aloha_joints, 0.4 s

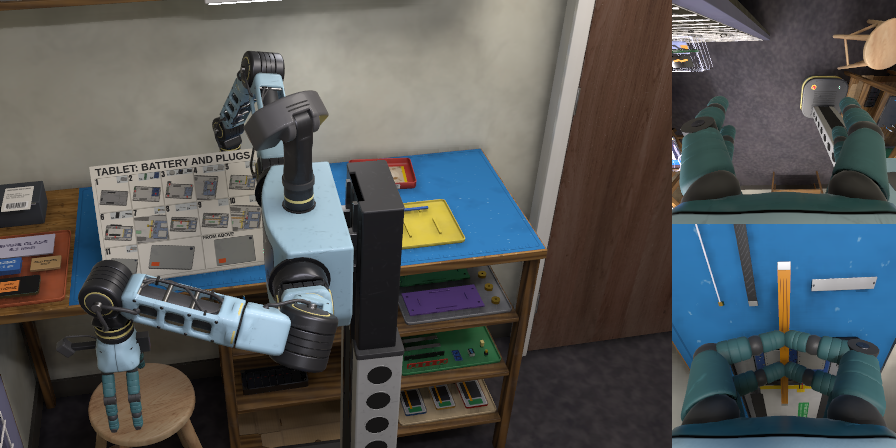R joints 0 129 -72 99 -24 34 32, 170 -634 869, 0 0 -100, 0 100 0, 0, tips 19 -6 108, 19 7 108, -19 7 108, -19 -6 108. L joints -1 120 20 96 123 -103 106, 387 409 1189, 0 0 -100, 0 -100 0, 112, tips 19 66 131, 19 -66 131, -19 -66 131, -19 66 131. Torso joints 690. Base. Camera 207 1409 2227, -13 -80 -59, -99 16 1
[-0.016, 2.103, 0.357, 1.678, 2.153, -1.804, 1.850, 1.00, 0.019, 0.066, 0.131, 0.019, -0.066, 0.131, -0.019, -0.066, 0.131, -0.019, 0.066, 0.131, -0.008, 2.251, -1.265, 1.728, -0.425, 0.587, 0.559, 0.00, 0.019, -0.006, 0.108, 0.019, 0.007, 0.108, -0.019, 0.007, 0.108, -0.019, -0.006, 0.108, 0.690, 0.000, 0.000, 0.000]

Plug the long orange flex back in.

[-0.014, 2.102, 0.356, 1.678, 2.153, -1.804, 1.850, 1.00, 0.019, 0.066, 0.131, 0.019, -0.066, 0.131, -0.019, -0.066, 0.131, -0.019, 0.066, 0.131, -0.105, 2.235, -1.122, 1.694, -0.449, 0.602, 0.650, 0.00, 0.019, -0.003, 0.106, 0.019, 0.002, 0.105, -0.019, 0.002, 0.106, -0.019, -0.001, 0.105, 0.690, 0.000, 0.000, 0.000]
